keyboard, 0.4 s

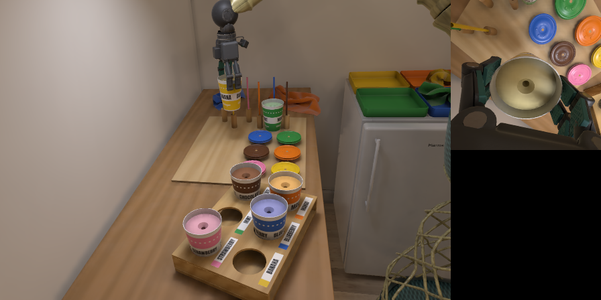R -15 384 1162, 0 100 0, 29 0 -96, 83. Camera 1438, -4 49 87, 100 8 0

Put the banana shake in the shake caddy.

> d2 r10 s75 x4
